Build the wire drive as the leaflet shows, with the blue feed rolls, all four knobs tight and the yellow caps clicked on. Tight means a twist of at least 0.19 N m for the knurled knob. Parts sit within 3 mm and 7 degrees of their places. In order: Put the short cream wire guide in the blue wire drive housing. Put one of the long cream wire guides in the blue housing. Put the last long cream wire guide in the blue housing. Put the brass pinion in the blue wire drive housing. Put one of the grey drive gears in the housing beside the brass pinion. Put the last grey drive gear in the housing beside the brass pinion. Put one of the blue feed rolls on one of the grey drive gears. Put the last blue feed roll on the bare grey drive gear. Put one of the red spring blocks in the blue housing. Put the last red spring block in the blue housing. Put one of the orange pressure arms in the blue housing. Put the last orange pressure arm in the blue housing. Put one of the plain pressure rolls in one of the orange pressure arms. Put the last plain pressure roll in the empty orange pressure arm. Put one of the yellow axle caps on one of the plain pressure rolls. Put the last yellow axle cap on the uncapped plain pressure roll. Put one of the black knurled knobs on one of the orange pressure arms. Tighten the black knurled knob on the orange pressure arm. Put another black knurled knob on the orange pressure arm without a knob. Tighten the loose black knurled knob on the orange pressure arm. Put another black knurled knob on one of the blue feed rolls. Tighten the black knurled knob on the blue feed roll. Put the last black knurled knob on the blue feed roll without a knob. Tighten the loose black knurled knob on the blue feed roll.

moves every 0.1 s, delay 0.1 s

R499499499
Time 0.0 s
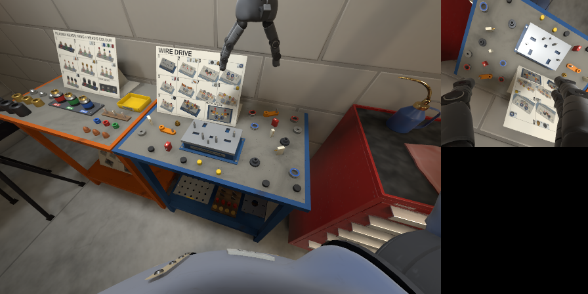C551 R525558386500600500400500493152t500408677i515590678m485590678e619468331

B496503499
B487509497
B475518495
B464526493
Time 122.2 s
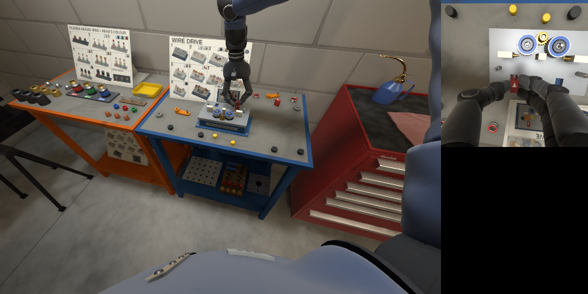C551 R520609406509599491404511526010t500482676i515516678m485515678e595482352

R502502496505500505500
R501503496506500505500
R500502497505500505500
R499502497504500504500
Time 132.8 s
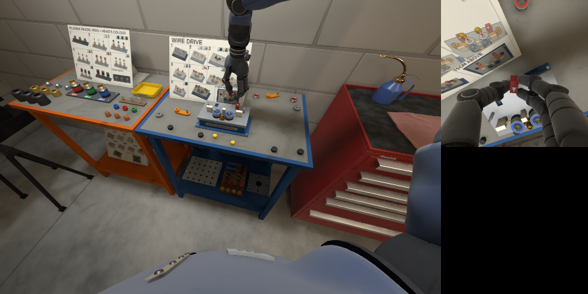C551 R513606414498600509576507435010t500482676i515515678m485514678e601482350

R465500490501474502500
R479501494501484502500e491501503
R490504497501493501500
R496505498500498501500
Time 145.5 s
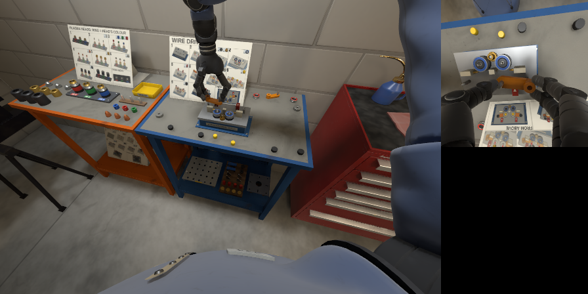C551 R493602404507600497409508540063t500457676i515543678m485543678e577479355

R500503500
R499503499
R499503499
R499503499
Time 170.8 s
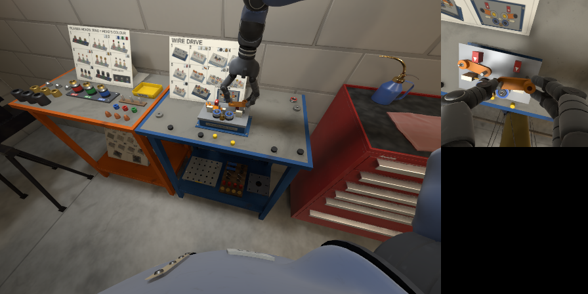C551 R520602397492600500599508489063t500457676i515542678m485543678e619487345

R499500499
hold
R498498499500499500500
hold
R499499499
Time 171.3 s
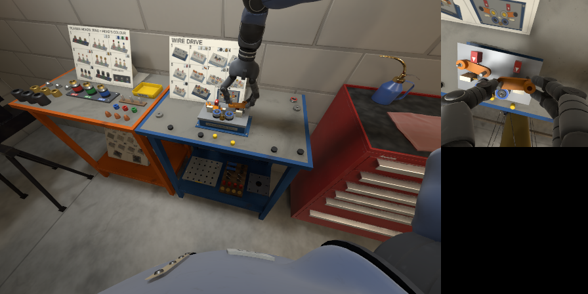C551 R520603396492600500599508489063t500457676i515542678m485543678e619487345

hold
hold
R500499499501501500500
R501499499
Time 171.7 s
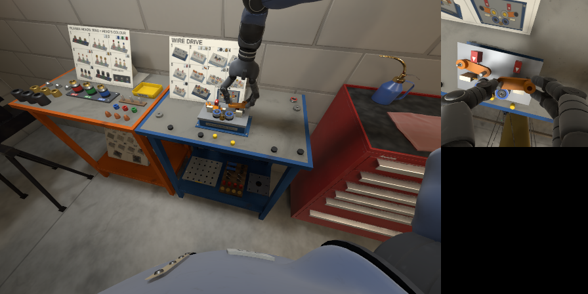C551 R520603396492600500599508489063t500457676i515542678m485543678e619488345

R501500498
R501501499
R500502499
R500503500
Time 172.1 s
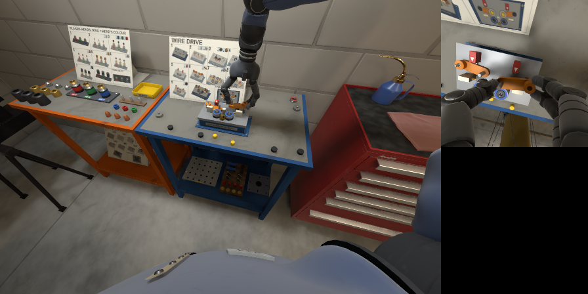C551 R520604396492600500599508489063t500457676i515542678m485543678e620488345

R499503499
R499503499
R499503499
R499503499
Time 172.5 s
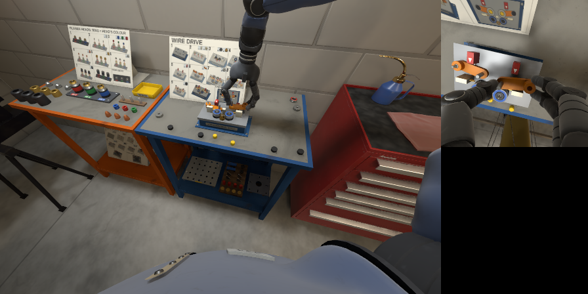C551 R520605397492600500599508489063t500457676i515542678m485543678e620489345

R499502499
R500502499
R500503499
R499505499
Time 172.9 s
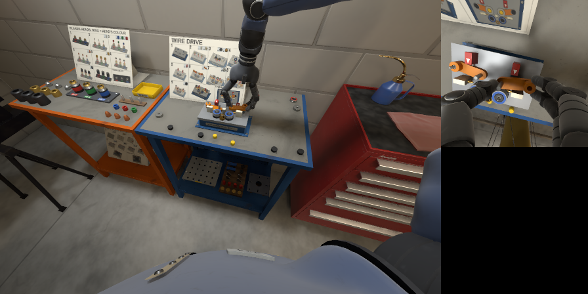C551 R521607397492600500599508489063t500457676i515542678m485543678e620490346

R499509498
R500510498
R500507499
R500504499
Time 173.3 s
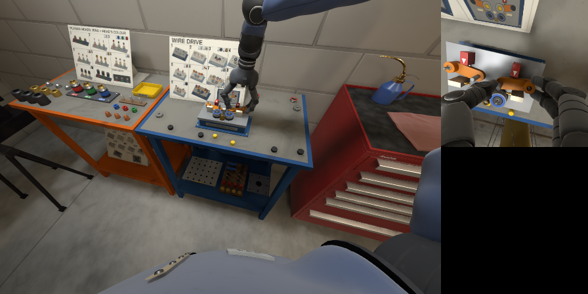C551 R520611397492600500599508489063t500456676i515542678m485543678e620492347

hold
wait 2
Rt500508499i500494499m500494499
Rt500501500i500500501m500499500
Rt500499500i500502500m500502500
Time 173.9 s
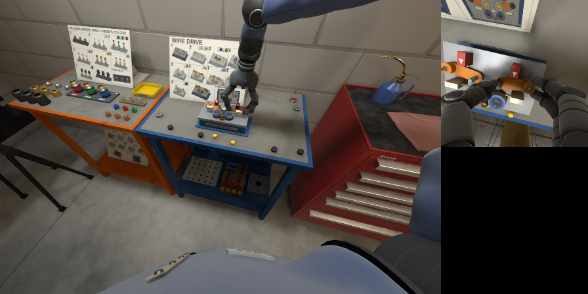C551 R520612397492600500599508488063t500456676i515542678m485543678e620493347

Rt500498500i500503500m500503500
hold
hold
R499499498
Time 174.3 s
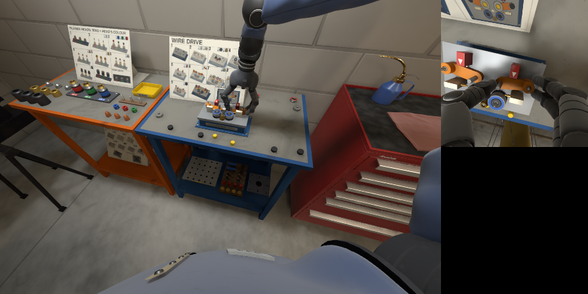C551 R521612397492600500599508488068t500453676i515544678m485545678e620493347

hold
hold
hold
R499495499
R499490500
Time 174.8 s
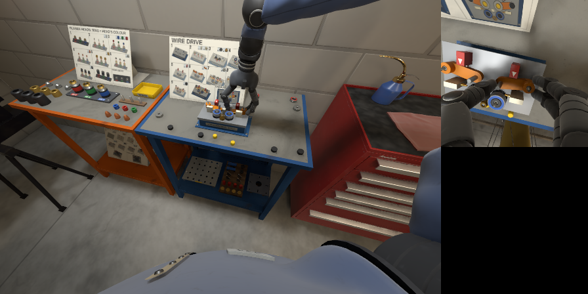C551 R521612396492600501599508488069t500453676i515545678m485546678e620493347

R499481499
R500473499e501486491
R508464502
R518460505500500499500t500504500i500496500m500496500
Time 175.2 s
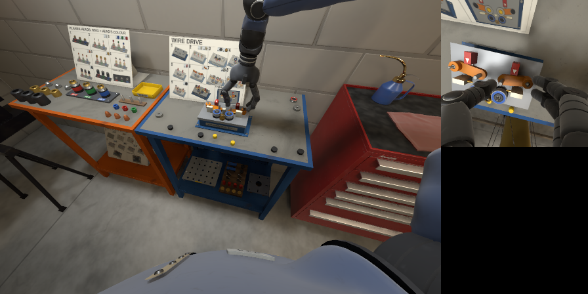C551 R521605396492600501599508488069t500453676i515545678m485546678e620489345

R532466510500499499500t500510500i500495500m500490500
R542476513500499498500t500505500i500495500m500495500
R551488516499499498500t500505500i500495500m500495500e522498484
R555495518500499498500t500503500i500495500m500496500e522500485
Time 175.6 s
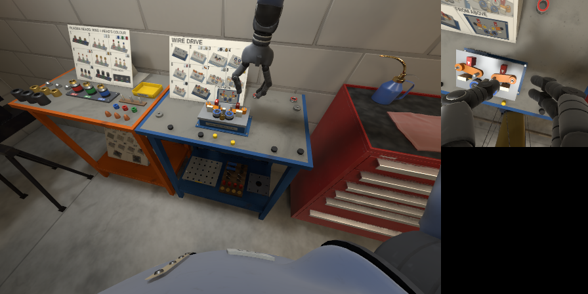C551 R531592400492600501599508489059t500459676i515541678m485540678e627484337

R556498519500499498500i500499500m500498500e521503487
R554496519500499497500t500508499i500495499m500495499e517504489
R552496518500499497500t500502500i500497500m500498500e514504490
R553500517500499497500t500507499i500493499m500494499e514505491
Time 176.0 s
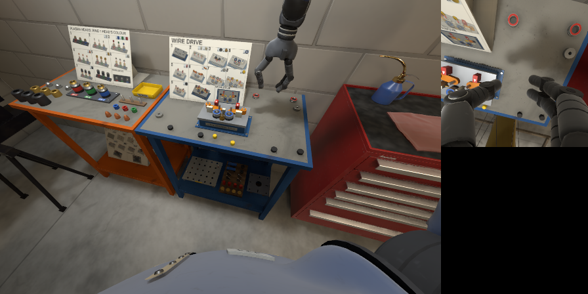C551 R557591409494600500599506491050t500464676i515537678m485536678e636484331

R554509515500498497500t500497501i500500501m500501501e516509493
R554519514i500501500e516514495
R553533515501499497500e515520500
R550541517501499497500t500498500m500501500e512524504
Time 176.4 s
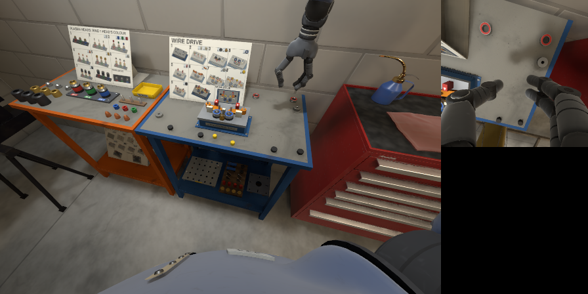C551 R577593415496600499600503493045t500466676i515533678m485534678e643488327

R542543516i500501500e509525507
R532540513501499498500e506523508
R521533508
R511524504
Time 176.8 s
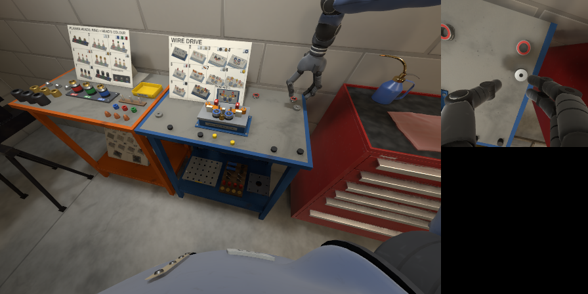C551 R599612422499600499600501494049t500463677i515535678m485535678e647496328

R504515501
R499508500e503514505
R498503499
hold
